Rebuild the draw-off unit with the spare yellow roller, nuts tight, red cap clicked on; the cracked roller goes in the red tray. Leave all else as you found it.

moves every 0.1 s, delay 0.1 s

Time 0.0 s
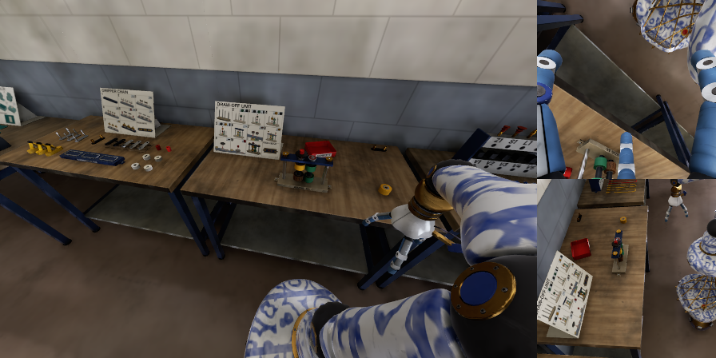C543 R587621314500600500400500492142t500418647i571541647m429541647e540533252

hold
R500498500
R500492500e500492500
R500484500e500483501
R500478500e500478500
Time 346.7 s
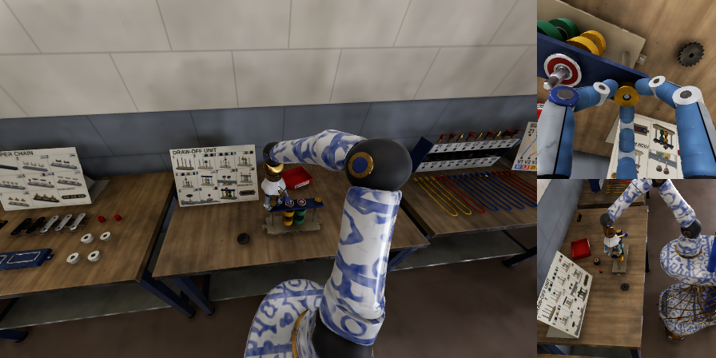C543 R502645370500600500402500522022t500481645i517509645m484510645e542546308

R499498500500553500500
R499498500500552500500
R499498500500552500500
R499498500500553500500t500525485i469485478m529481477
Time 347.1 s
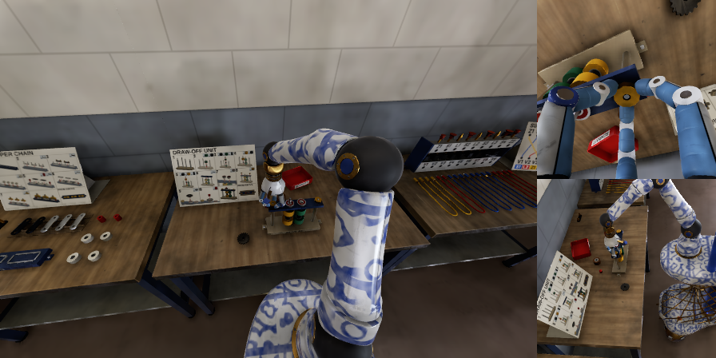C543 R502645370500600500445500583022t500481645i517509645m484510645e536544307

R499498500500553500500
R499498500500552500500
R499498500500553500500
R499498500500553500500
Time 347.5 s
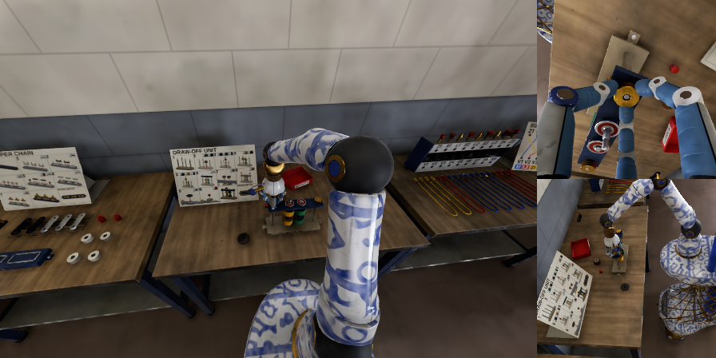C543 R502645370500600500519500598022t500481645i517510645m483510645e532543305

R499498500500553500500e493498497
R499498500500553500500
R499498500500553500500
R499498500500553499500
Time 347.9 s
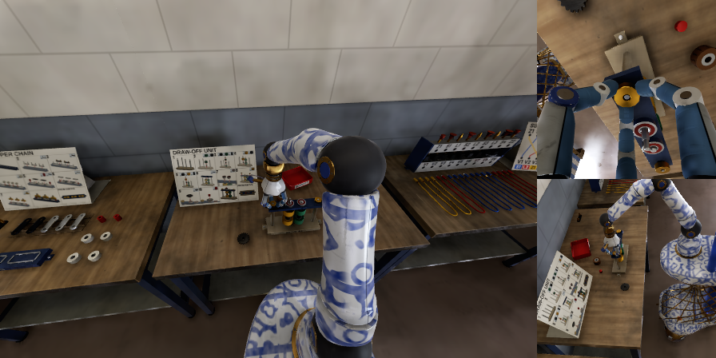C543 R502645370500600500583501556022t500482645i516510645m483510645e528543304

R500498500500552499500t500525485i470483477m531480476
R500498500500552500500
R500498500501552500500
R499498500500554500500
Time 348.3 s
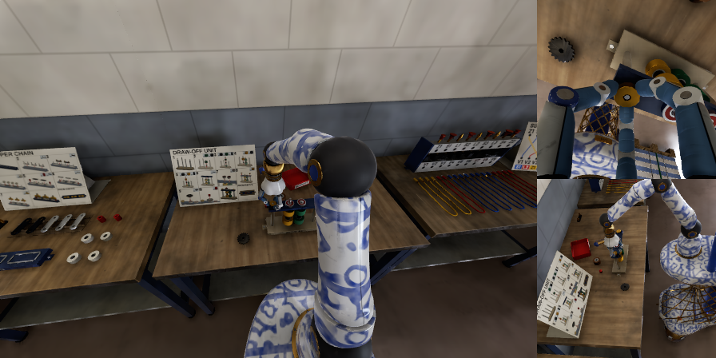C543 R502646370500600500599500483022t500482645i517510645m483510645e524543303

R499498499500550500500
R499498499500531500500
R499498499500512499500
hold
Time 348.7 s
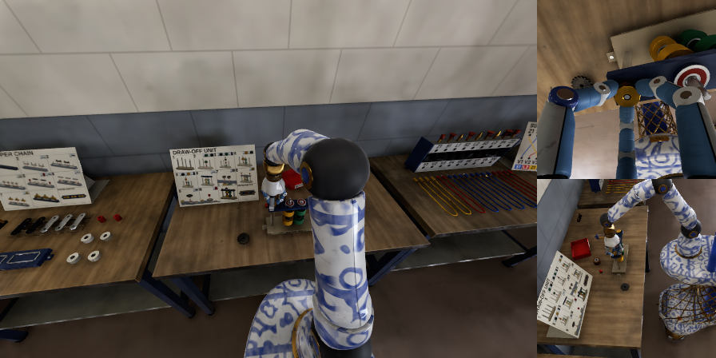C543 R502646370500600500579500439022t500482645i517510645m484510645e522542302

hold
R500498499500497500500t500519490i475487484m524484484
R500498500500495500500t500507497i491495496m509494496
R499498499500493500500t500499500i501500500m500501500
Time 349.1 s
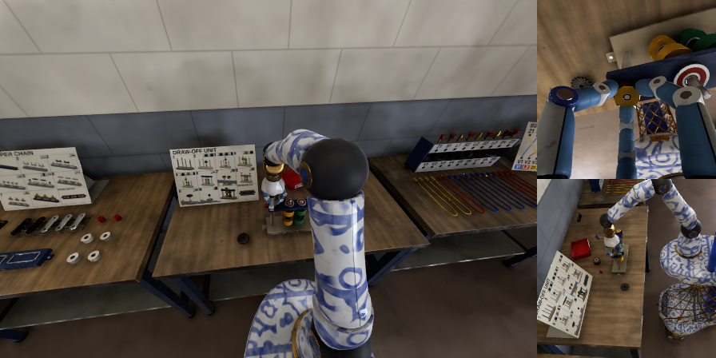C543 R502645370500600500581500441023t500481645i517510645m483510645e522542302

R499499499500488500500t500499500i501500500m499501500
R500499500500472500500t500498500i501500500e508500502
R500499500500456500500t500498499i501500499m498501499
R501500500500448501500t500496499i502500499m497502499
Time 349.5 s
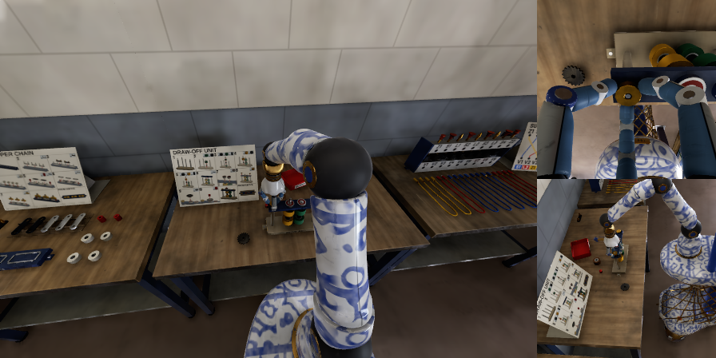C543 R502645370500600500597500477029t500479645i520512646m481511646e524542303

R500500500500447500500t500497500
R500500500500446500500i502501500m498501500
R500500500500446500500t500498501i502501501m498501501
R501500500500447500500t500497501i502501501m498501501
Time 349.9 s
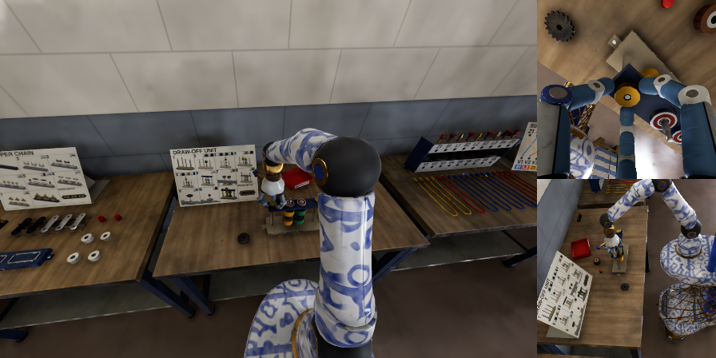C543 R502645370500600500585500553034t500476645i522513645m478513645e528543304

R501500500500447500500i502501501m498501501
R500500500500446500500
R500500500499446500500e513502505
R500500500499446500500t500499501m499500501
